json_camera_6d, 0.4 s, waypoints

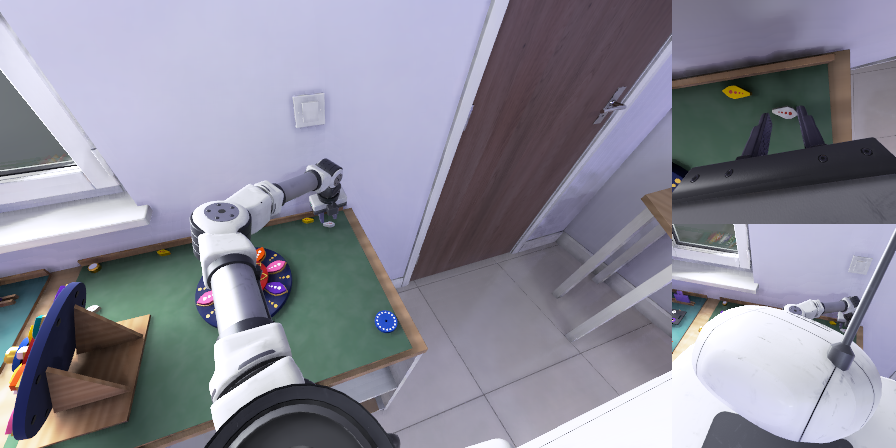R -27 -24 916, -3 51 86, 93 -30 21, 36. Base. Camera 1436, 0 -71 -71
{"arm": {"position": [-0.027, -0.024, 0.916], "rotation": [-0.368, -0.802, 0.470, 0.929, -0.302, 0.212], "gripper": 0.036}, "base": [0.000, 0.000, 0.000]}

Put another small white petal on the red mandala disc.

{"arm": {"position": [-0.027, -0.032, 0.902], "rotation": [-0.883, -0.394, 0.255, 0.468, -0.686, 0.557], "gripper": 0.036}, "base": [0.000, 0.000, 0.000]}
